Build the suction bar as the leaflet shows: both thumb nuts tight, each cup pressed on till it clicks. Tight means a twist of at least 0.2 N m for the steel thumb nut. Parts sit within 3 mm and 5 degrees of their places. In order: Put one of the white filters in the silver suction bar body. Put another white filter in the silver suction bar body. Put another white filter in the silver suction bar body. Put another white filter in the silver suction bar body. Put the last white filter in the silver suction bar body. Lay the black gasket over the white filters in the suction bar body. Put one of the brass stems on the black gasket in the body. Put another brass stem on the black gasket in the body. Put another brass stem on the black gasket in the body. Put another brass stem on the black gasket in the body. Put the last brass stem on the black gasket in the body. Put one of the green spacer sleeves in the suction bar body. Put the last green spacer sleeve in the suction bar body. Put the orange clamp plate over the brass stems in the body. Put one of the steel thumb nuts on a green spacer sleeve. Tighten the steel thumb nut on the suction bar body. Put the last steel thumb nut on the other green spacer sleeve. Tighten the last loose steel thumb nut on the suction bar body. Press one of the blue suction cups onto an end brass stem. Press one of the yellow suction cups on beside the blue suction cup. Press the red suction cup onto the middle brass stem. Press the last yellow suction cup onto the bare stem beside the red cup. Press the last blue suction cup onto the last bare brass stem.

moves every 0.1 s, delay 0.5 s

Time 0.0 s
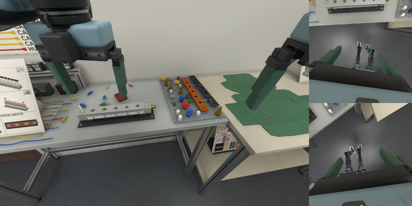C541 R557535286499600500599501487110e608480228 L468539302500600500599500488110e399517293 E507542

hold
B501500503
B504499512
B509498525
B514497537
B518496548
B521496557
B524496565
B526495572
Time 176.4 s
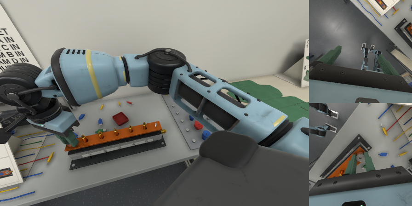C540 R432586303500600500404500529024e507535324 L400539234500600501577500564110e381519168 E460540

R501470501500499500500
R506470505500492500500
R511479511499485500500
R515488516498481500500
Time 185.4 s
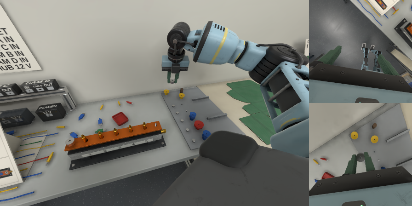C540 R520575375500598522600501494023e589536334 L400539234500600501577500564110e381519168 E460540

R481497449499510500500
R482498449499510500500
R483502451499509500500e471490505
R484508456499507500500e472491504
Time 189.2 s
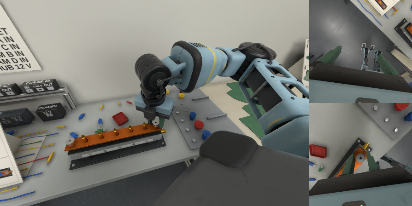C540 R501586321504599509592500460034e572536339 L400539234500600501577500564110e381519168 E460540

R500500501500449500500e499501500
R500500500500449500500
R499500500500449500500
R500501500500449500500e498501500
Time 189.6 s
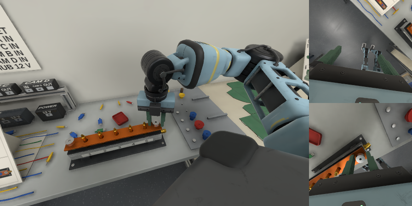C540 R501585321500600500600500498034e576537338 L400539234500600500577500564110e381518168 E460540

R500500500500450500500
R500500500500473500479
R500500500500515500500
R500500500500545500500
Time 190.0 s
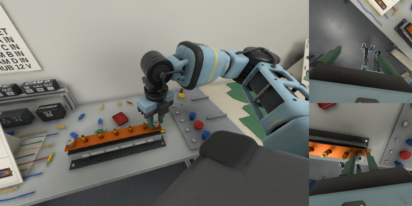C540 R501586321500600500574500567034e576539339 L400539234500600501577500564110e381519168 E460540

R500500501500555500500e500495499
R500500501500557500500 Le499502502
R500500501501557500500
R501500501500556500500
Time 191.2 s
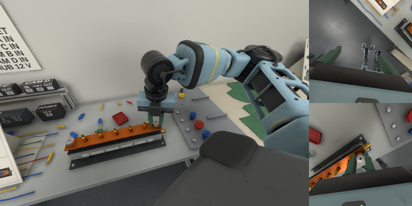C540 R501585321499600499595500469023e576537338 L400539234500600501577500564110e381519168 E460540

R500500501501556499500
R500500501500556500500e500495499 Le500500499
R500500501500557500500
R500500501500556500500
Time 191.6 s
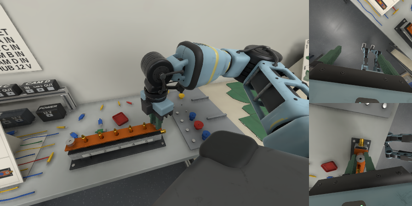C540 R501586321499600499550500414023e576537338 L400539234500600501577500564110e381520168 E460540

R500500501500557500500e500496499
R500500501500557499500
R500500501500556499500
R500500501500556499500
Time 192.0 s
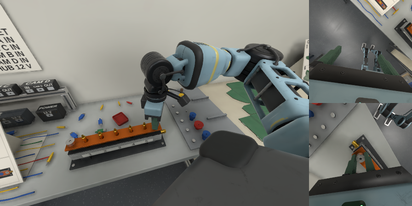C540 R501586321499600500461499408023e576535338 L400539234500600501577500564110e381519168 E460540

R500500501501557499500e500496500
R500500501501556499500
R501500501500557499500e501493499
R501500501500532500515
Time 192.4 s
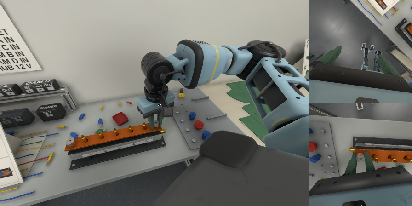C540 R501586321500600499406499467023e576534338 L400539234500600501577500564110e381519168 E460540

R501500501500489499511
R501500501500457499500
R500500500500447500500
R500500500500446500500
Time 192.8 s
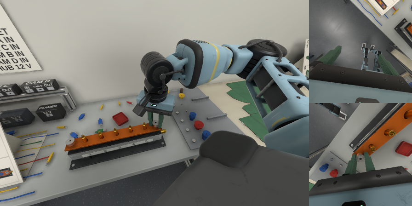C540 R501586321500600500412500548023e576532338 L400539234500600501577500564110e381519168 E460540

R500500500500446500500e500501500
R499500500500446500500
R499499500500446500500
R500500500500447500500e500501500
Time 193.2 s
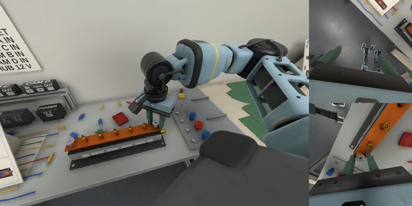C540 R501586321500600500407500537034e576533338 L400540234500600500577500564110e381519168 E460540

R500500500500447500500
R500500500499446500500
R500500500499446500500
R501500500500447500500e501501500
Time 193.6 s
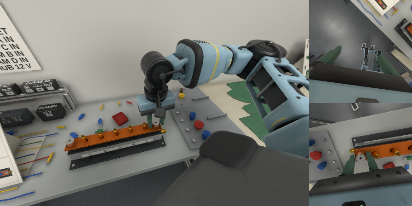C540 R501586321500600500413500450034e576534338 L400539234500600501577500564110e381519168 E460540

R500500500500447501500
R500500500500446500500
R500501500500446500500
R500500500500446500500e500499501
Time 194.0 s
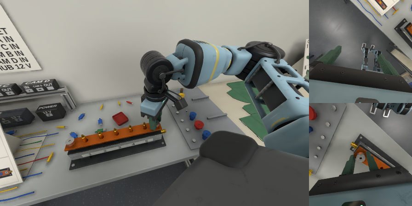C540 R501586321500600500465500406034e576535338 L400539234500600501577500564110e381519168 E460540

R500500500500446500500
R500499500500446500500
R500500500499446500500
R500501500499446500500e499501500
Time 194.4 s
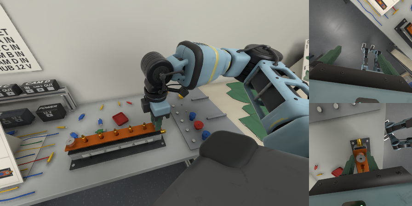C540 R501586321500600500542500409034e576537338 L400540234500600501577500564110e381519168 E460540

R500500500500446500500
R500499500500459500500
R500500500500480500500
R500500500500494500500
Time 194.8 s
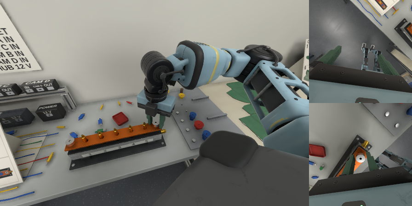C540 R501586321499600500594501467034e576537338 L400539234500600501577500564110e381519168 E460540

hold
hold
R500501500500523500479
R500501500500545500500
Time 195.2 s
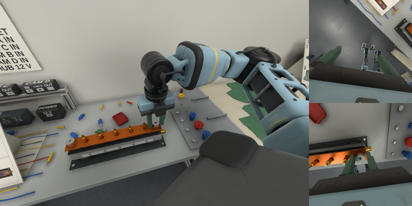C540 R501586321500600499592500539034e576538338 L400539234500600501577500564110e381519168 E460540

R500500500500553500500e501495500
R500500500500554499500
R500500500500554500500
R500499500500553500500
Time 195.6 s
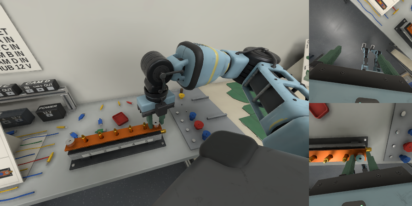C540 R501586321500600500592500540034e576538338 L400539234500600501577500564110e381519168 E460540

R500499500500554500500e500495500
R500499500501554500500
R500499501500554499500
R500499501500554499500
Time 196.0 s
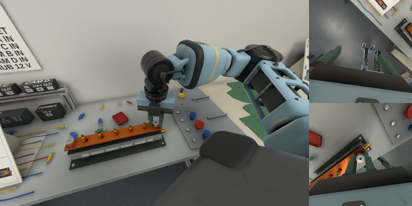C540 R501585321500600499593500464023e576536338 L400539234500600501577500564110e381519168 E460540

R500499501501554500500e500496500
R500499501501554500500
R500499501500554500500e500494499 Le500500500
R500499501500554500500
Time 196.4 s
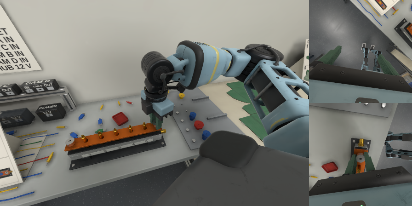C540 R501586321499600500549500413023e576536338 L400539234500600501577500564110e381519168 E460540

R500499501501554499500
R500499501500554499500
R500499502500554500500e500495499
R500499502501554499500
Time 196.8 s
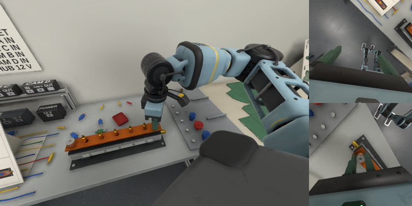C540 R501587321499600499462499408023e576536338 L400540235500600501577500564110e381520168 E460540

R500499502501554499500
R500499502501554500500e499496499
R501499502501554500500
R501499502500547499515
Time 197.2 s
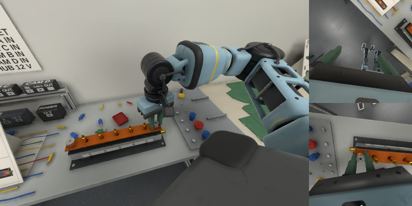C540 R501587321499600499407499462023e576534338 L400540234500600501577500564110e381519168 E460540

R501499502500510499511
R501499502501470500500e501500500
R500500500500450500500
R500500499500446500500
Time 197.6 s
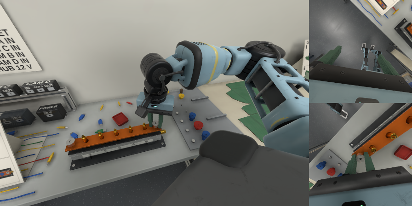C540 R501586321499600500408500540023e577533338 L400540234500600500577500564110e381520168 E460540

R500500500500446500500e498501500
R500500500500447500500
R500500500500447500500
R500501500500446500500e500501500
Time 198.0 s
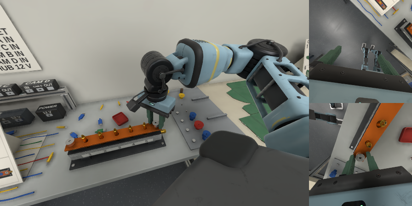C540 R501586321500600500411500546034e577533338 L400539234500600501577500564110e381519168 E460540

R500500500500446500500
R500500500500446500500
R500500500500446500500
R500500500499446500500e501502500
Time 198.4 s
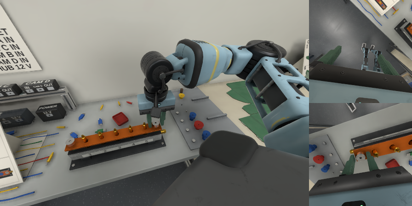C540 R501586321500600500408500460034e576534338 L400539234500600501577500564110e381519168 E460540

R500500500499446500500
R500500500500446501500
R500500500500446501500
R500500500500446500500e499499501
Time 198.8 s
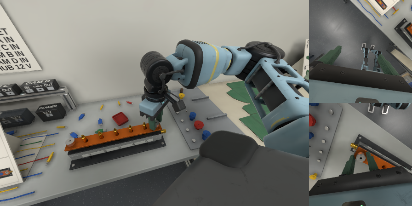C540 R501586321500600500465500406034e576535338 L400539234500600501577500564110e381519168 E460540

R500500500500446499500
R500500500500446500500
R500500500499446500500
R500500500500447500500e499500500
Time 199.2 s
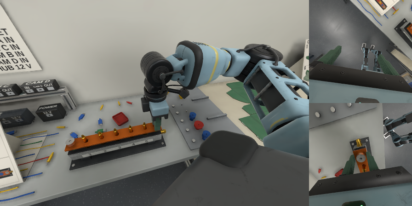C540 R501586321500600500533500406034e576536338 L400539234500600501577500564110e381519168 E460540

R500500500500446500500
R500500500500453500479
R500501500500490500500
R500500500500531500500
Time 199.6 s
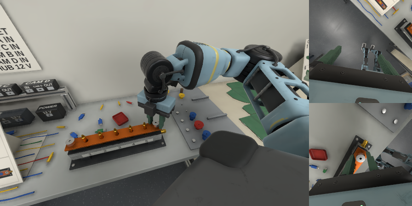C540 R501586321500600500591500458034e576537338 L400539234500600501577500564110e381519168 E460540

R500500500500550500500e501496500
R500500500500554500500
R500500500500554500500
R500500500500554500500e500496500
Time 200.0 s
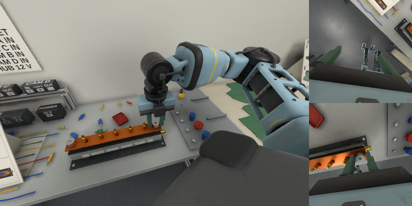C540 R501586321500600500594500534025e576539339 L400540234500600501577500564110e381519168 E460540

R500500500500554500500
R500500500500554500500
R500500500500554500500
R500500501500554500500e500496500
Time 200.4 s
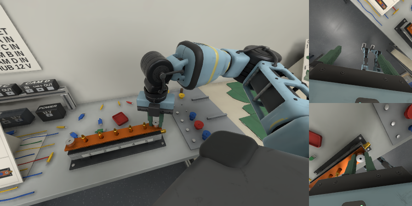C540 R501586321500600500593500464025e576537338 L400539234500600501577500564110e381519168 E460540

R500500501500554500500
R500500501500554499500
R500500501500554499500e499496500 Le500501499
R500500501500554500500
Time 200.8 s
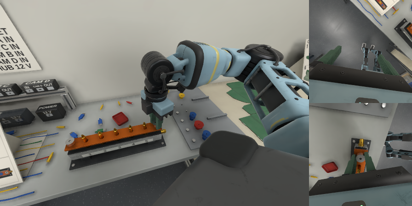C540 R501586321499600500549500413025e576536338 L400539234500600501577500564110e381519168 E460540

R500499501501554500500
R500499502501554500500e500495499
R500499502500553500500
R500499502500553500500
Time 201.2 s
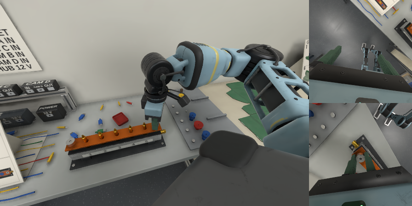C540 R501587321500600500471500404025e576536338 L400540235500600501577500564110e381520168 E460540

R501499501501554499500
R500500501501554499500e500495500
R500500501500554499500
R500500501500551499500
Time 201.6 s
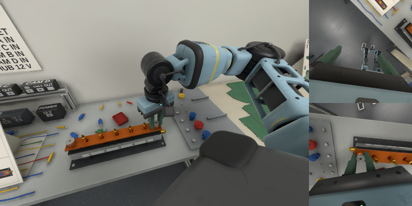C540 R501586321499600500407499462025e577533338 L400539234500600500577500564110e381519168 E460540

R500500501500532499500
hold
hold
hold
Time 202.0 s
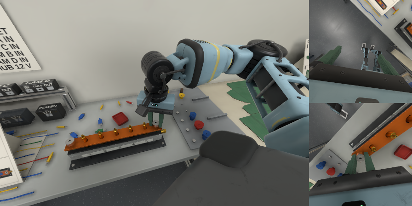C540 R501586321499600500408499540023e577533338 L400539234500600501577500564110e381519168 E460540

R500499501500478500514e500499500
R500499501500456500511
R500500500500446500500
R501501499500446499500e499500500
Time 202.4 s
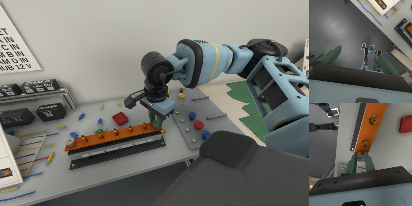C540 R501586321499600500430500571023e576533338 L400539234500600501577500564110e381519168 E460540

R500500500500446500500
R500499500500446500500
R500500500500446500500
R500501500500446500500e499501500
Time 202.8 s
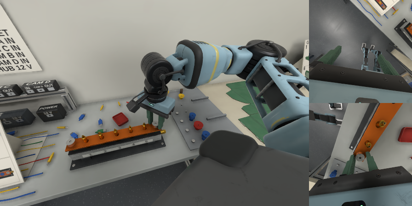C540 R500587322499600500411499547034e576534338 L400540235500600501577499564110e381519168 E460540

R500500500500446500500
R500499500500447500500
R500500500500446500500
R500501500500447500500e501502500
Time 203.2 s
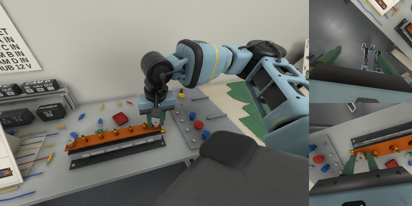C540 R501586321500600500408500460034e576534338 L400539234500600501577500564110e381519168 E460540

R500500500499447500500
R500500500499446500500
R500500500500446500500e500501501
R500500500500446500500
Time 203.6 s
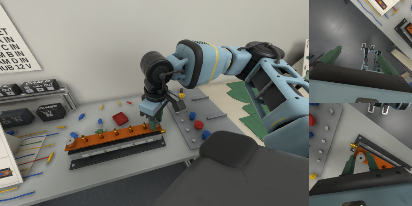C540 R501586321500600500456500410034e576535338 L400539234500600501577500564110e381519168 E460540

R500499500500447500500
R500500500499447500500
R500500500499446500500e500501500
R500501500500446500500
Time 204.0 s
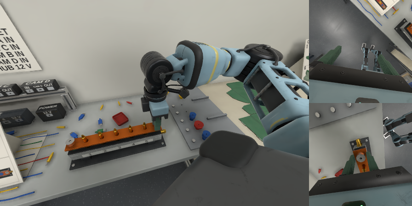C540 R501586321500600500543500410034e576536338 L400539234500600501577500564110e381519168 E460540

R500500500500446501500
R500500500500454500479
R500500500500490500500e500498500
R500500500500530500500
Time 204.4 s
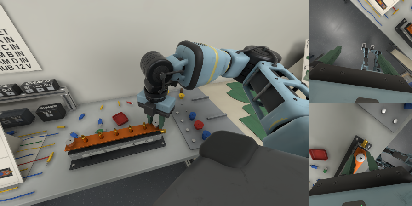C540 R501586321500600500591500458034e576538338 L400539234500600501577500564110e381519168 E460540

R500500500500550500500
R500500500500554500500
R500500500500554500500e501495500
R500500500500555500500
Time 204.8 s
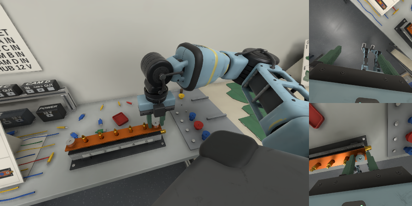C540 R501587321500600500594500534025e576539339 L400540234500600501577500564110e381520168 E460540

R500500500500554500500
R500500500500554500500
R500500500500554500500e500496500
R500500501500554500500
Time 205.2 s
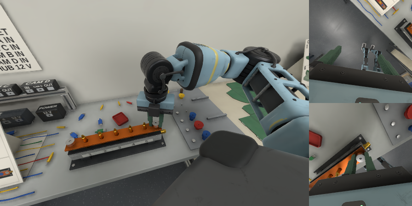C540 R501586321500600500597500474025e576538338 L400539234500600501577500564110e381519168 E460540

R500500501500554500500
R500500501500554499500e499496500 Le500501500
R500500501500554499500
R500500501500554500500
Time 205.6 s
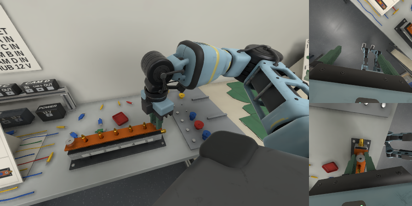C540 R501586321499600500548500412025e576537338 L400539234500600501577500564110e381519168 E460540

R500500501501554500500e499495499
R500500502501554500500
R500500502500554500500
R500500502500554500500
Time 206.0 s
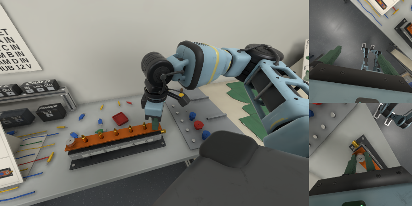C540 R501586321499600500471500404025e576535338 L400539234500600501577500564110e381519168 E460540

R500500502500554499500e498494499
R500500502501554499500
R501499502501554499500
R500499501500546500514
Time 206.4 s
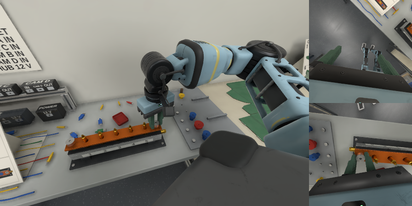C540 R501586321499600500412499453025e576534338 L400539234500600501577500564110e381519168 E460540

R500499500500508500510
R500500500500468500500e500499500
R500501500500448500500
R500500500500443500500
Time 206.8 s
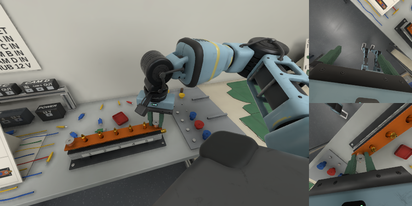C540 R501585321500600500405500531025e576532338 L400539234500600500577500564110e381519168 E460540

R500500500500443500500
R500500500500443500500e499501500
R500501500500443500500
R500500500500444500500
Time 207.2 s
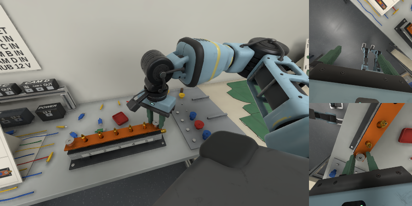C540 R501586321500600500411500545034e577532338 L400539234500600500577500564110e381519168 E460540

R500500500500444500500
R500500500500444500500e499501500
R500500500500444500500
R500499500500443500500
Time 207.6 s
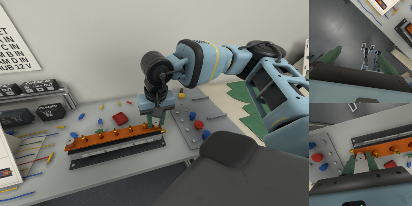C540 R501586321500600500407500464034e576533338 L400539234500600500577500564110e381519168 E460540

R501500500499444500500
R500500500499444500500e501501501
R500500500500444500500
R500500500500444500500
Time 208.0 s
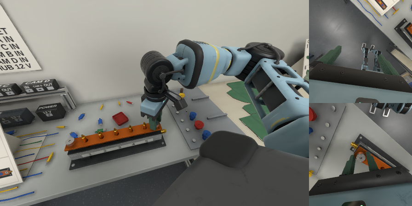C540 R501586321500600500464500407034e576535338 L400539234500600501577500564110e381519168 E460540

R500501499500443500500e500501501
R500500500500444500500
R500500500500444500500
R500500500499444500500
